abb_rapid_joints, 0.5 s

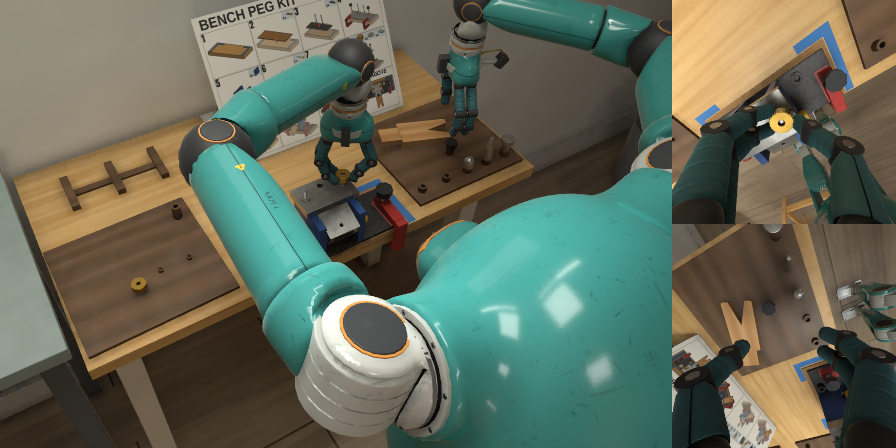R joints 77 68 -56 92 87 -92 -118, 515 -308 142, 0 0 -100, -93 38 0, 76, tips 0 -47 146, 12 46 147, -12 46 147. L joints 102 25 -79 76 -89 85 -55, 491 -45 128, 0 0 -100, -60 -80 0, 16, tips 0 16 146, 12 -18 146, -12 -16 146. Torso joints 461. Base. Camera -182 425 934, 54 -37 -75, -53 -85 3
T_ROB_R: MoveAbsJ [76.7,68.4,-56.4,91.9,86.8,-92.2,-118.1], vmax, fine, tool0;
T_ROB_R: g_MoveTo 76.1;
T_ROB_R: Set_thumb [0.0,-47.3,145.8];
T_ROB_R: Set_index [11.5,45.9,146.6];
T_ROB_R: Set_middle [-11.5,45.8,146.9];
T_ROB_L: MoveAbsJ [102.0,24.9,-78.8,75.9,-88.7,84.5,-55.1], vmax, fine, tool0;
T_ROB_L: g_MoveTo 16.2;
T_ROB_L: Set_thumb [0.0,16.3,145.6];
T_ROB_L: Set_index [11.5,-17.9,146.2];
T_ROB_L: Set_middle [-11.5,-16.2,146.4];
Set_torso [460.6];
Set_base [0.0,0.0,0.0];

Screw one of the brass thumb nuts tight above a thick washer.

T_ROB_R: MoveAbsJ [76.7,68.4,-56.4,91.9,86.8,-92.1,-118.1], vmax, fine, tool0;
T_ROB_R: g_MoveTo 76.6;
T_ROB_R: Set_thumb [0.0,-46.9,145.8];
T_ROB_R: Set_index [11.5,46.2,146.6];
T_ROB_L: MoveAbsJ [101.7,25.2,-78.4,76.6,-89.3,84.7,-118.0], vmax, fine, tool0;
T_ROB_L: g_MoveTo 1.3;
T_ROB_L: Set_thumb [0.0,2.3,139.8];
T_ROB_L: Set_index [11.5,-8.6,143.1];
T_ROB_L: Set_middle [-11.5,-6.0,142.6];
